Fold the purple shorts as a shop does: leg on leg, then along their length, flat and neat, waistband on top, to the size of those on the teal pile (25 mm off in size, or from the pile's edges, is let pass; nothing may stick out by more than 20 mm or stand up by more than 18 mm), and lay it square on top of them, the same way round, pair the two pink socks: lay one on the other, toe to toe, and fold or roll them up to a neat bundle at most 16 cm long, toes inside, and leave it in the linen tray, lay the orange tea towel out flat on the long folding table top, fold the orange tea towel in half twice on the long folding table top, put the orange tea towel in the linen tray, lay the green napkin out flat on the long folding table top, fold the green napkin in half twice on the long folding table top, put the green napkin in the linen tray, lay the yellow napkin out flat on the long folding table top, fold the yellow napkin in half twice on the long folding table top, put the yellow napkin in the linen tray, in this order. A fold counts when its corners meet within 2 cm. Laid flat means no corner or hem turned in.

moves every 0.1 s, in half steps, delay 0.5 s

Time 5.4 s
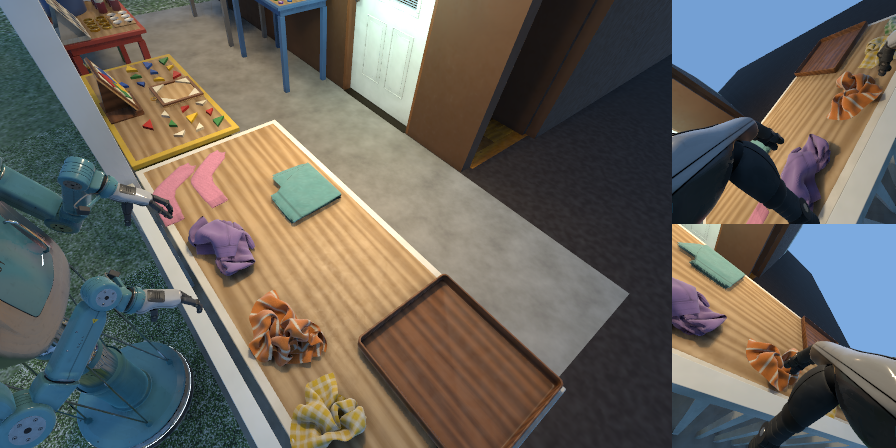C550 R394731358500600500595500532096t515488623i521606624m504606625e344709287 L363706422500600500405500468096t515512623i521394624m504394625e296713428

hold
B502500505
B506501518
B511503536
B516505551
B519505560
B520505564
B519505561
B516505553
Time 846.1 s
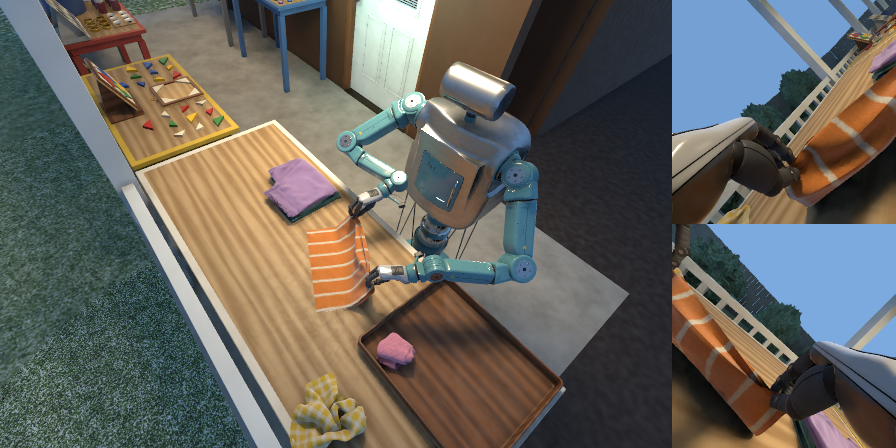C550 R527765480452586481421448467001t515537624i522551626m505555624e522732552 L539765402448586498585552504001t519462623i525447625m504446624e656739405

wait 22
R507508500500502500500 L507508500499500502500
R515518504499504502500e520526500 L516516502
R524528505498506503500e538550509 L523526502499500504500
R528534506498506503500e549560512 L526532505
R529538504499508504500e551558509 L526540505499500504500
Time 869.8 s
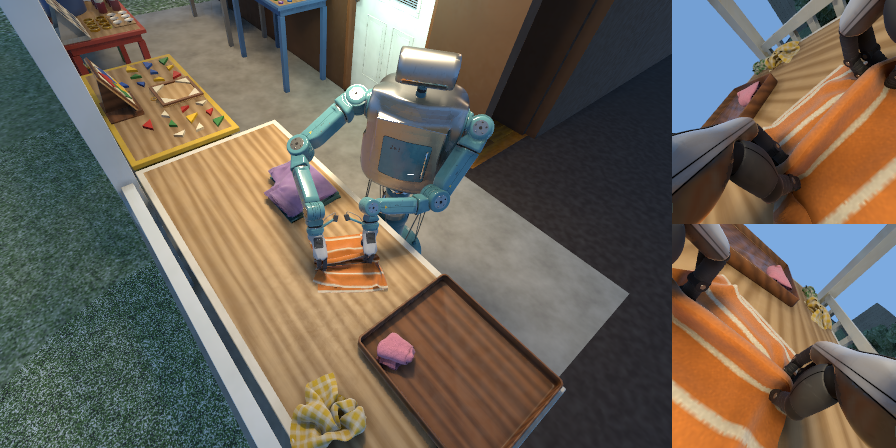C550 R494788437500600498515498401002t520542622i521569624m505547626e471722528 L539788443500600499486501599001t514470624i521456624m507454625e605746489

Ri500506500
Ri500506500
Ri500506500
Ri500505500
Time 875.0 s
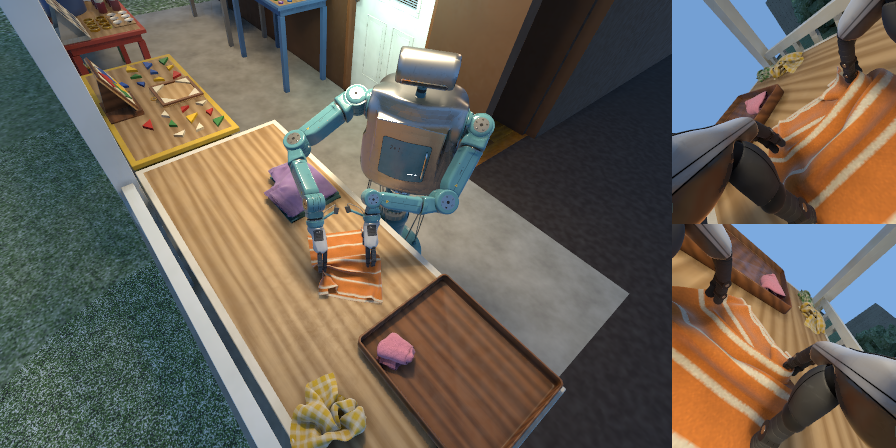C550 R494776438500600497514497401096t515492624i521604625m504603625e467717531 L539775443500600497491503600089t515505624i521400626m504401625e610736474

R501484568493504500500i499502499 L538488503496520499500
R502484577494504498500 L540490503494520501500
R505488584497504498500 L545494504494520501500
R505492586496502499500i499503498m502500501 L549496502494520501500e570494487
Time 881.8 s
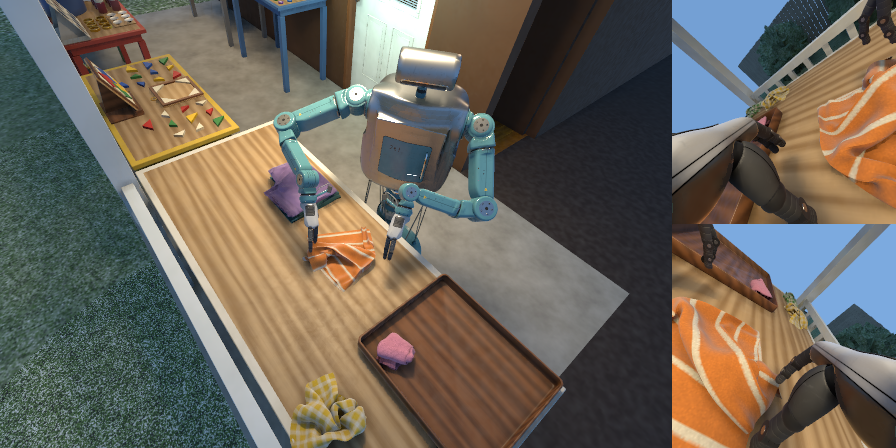C550 R486766457500599490507490401088t515491624i521569627m504620623e456711553 L559768444495599485532515594090t515506624i521400626m504401625e642736466

B499504494
B498512482
B497521468
B496530456
B495537445
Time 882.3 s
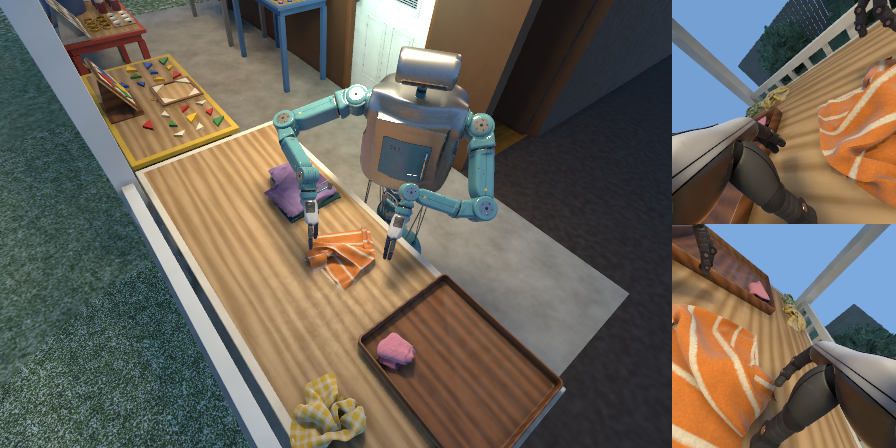C550 R486765457500599490507490401086t515491624i521564625m504620623e456711553 L559768444495599485532515594090t515506624i521400626m504401625e642736466

B495542436
B495546430
B494549427
B494550426
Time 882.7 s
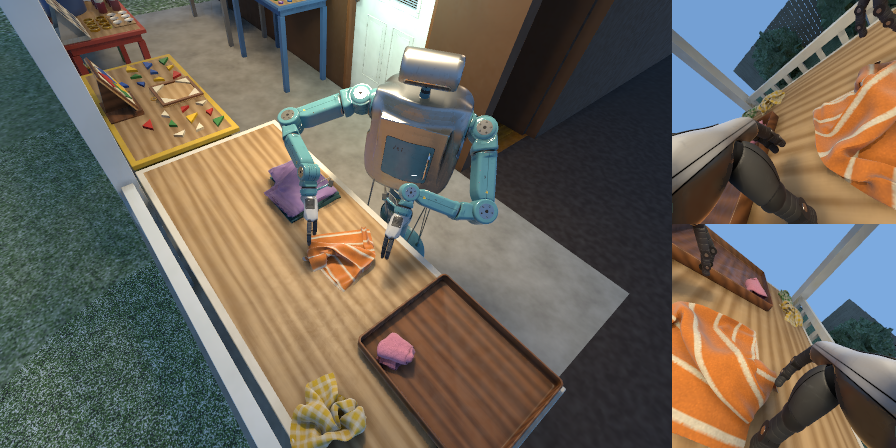C550 R485765464500599490498490401086t515491624i521564625m504620623e464711562 L557768445494599486540515590090t515506624i521400626m504401625e641736460

B495548428
B495544433
B496539440
B496533449
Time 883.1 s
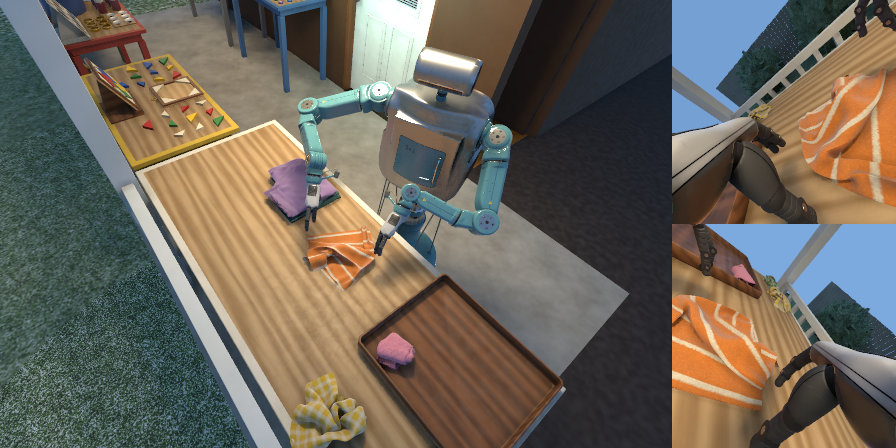C550 R486765482497599490478490403086t515491624i521564625m504620623e486711583 L553768449491599487558515580090t515506624i521400626m504401625e638736446

B496526461
B497518474
B499508487
hold
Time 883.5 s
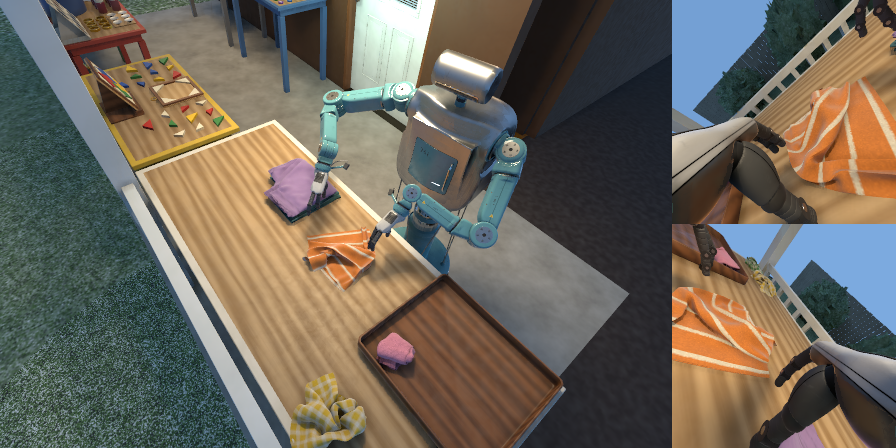C550 R491765499495599491458490410086t515491624i521564625m504620623e511711598 L549768453489599490573515567090t515506624i521400626m504401625e632736433

hold
L500500500
hold
hold
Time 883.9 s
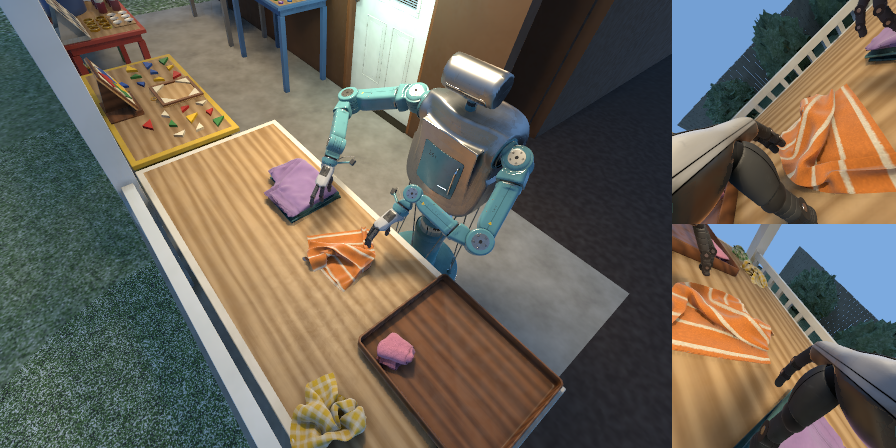C550 R495764506494599491451490414086t515491624i521564625m504620623e523711603 L548768455488599491578515560090t515506624i521400626m504401625e629736428

hold
R495502486501506498500t500502500m500490502 L487502480501502498500t500498500m500501500
R492506471501512498500t500507500i500499500m500480502 L474504455502504497500t500492500i500506500m500507500
R489514452504518498500t500512500m500477502 L458508433504506495500t500487500i500511500m500512500
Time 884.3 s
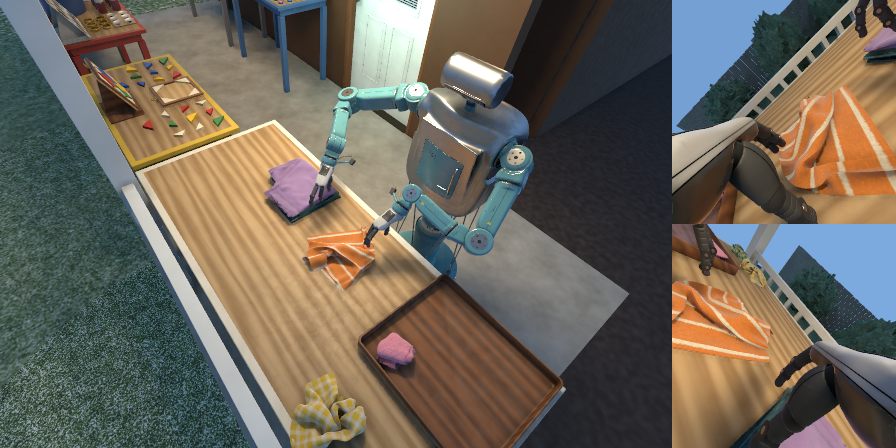C550 R494765506495599491451490414086t515491624i521564625m504620623e522711603 L548768455488599491578515560090t515506624i521400626m504401625e629736428

R487520440505522496500t500512500 L448512423505508494500t500487500i500510499m500512500
R488524433505524496500t500512500m500488500 L443516422506510492500t500488500i500509499m500512500
R490528430505526496500t500512500m500488500 L442522424506510492500t500488500i500511500m500512500e479472492
R491532428505524496500t500511500m500488500 L440524430506510495500t500488500i500513500m500512500
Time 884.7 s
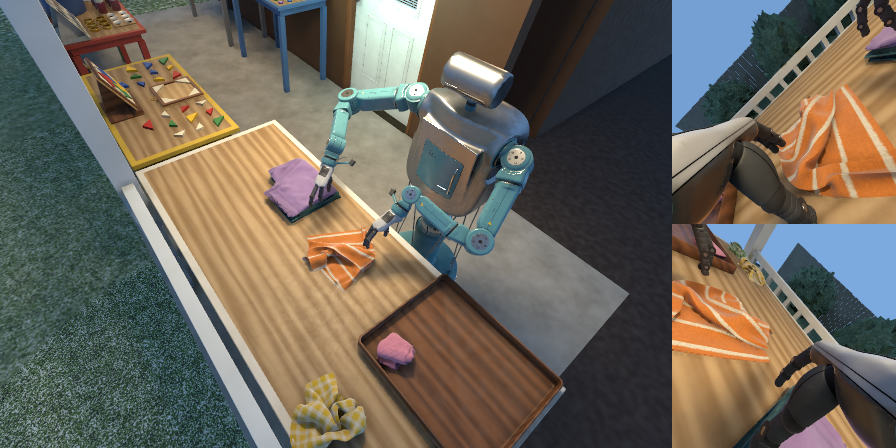C550 R493765504495600492447491416078t515494624i521564625m504609625e521712599 L546769451489599491579514559085t515503624i521402626m504403625e629735427

R493536427504520498500t500511500m500488500 L439526434505508496500t500490500i500512500m500512500
R494542425501512498500t500511500m500488500 L437534437t500491500i500512500m500512500
R498546426t500511500m500488500 L439542441t500491500i500512500m500507500
R500542440t500511500m500488500 L451542455t500492500i500505500m500505500
